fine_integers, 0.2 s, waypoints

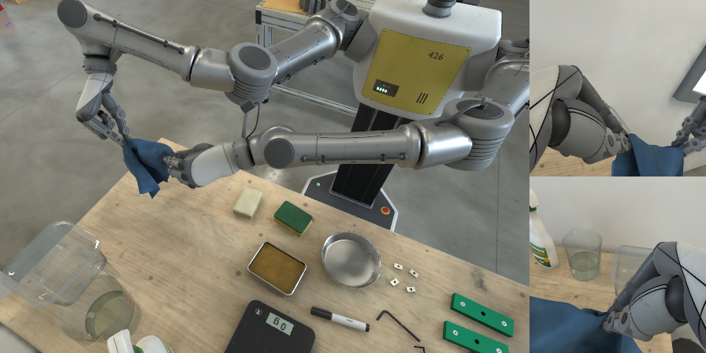R 669 -545 264, 6 48 -87, 99 -17 -3, 0, tips 17 43 136, 18 56 136, 7 49 67, -11 46 60. L 675 -399 280, -5 -90 -44, -98 14 -17, 0, tips 18 -46 135, 18 -57 136, 7 -48 68, -11 -47 60. Camera 948 -49 759, -54 -26 -80, -44 90 1
66890,-54520,26393,-21061,-17611,-5183,0,1709,4262,13566,1784,5636,13590,712,4883,6748,-1087,4637,6003,67476,-39901,28033,13518,-17343,10312,0,1776,-4617,13472,1765,-5741,13616,721,-4849,6778,-1077,-4705,6021

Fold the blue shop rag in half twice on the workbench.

67421,-54727,26148,-20307,-18336,-5361,0,2233,8104,11660,2492,2090,11678,723,4800,6811,-1084,4610,5978,67650,-39638,29240,13697,-17491,10269,0,2248,-8075,11724,2547,-2208,11723,721,-4825,6776,-1076,-4713,6024
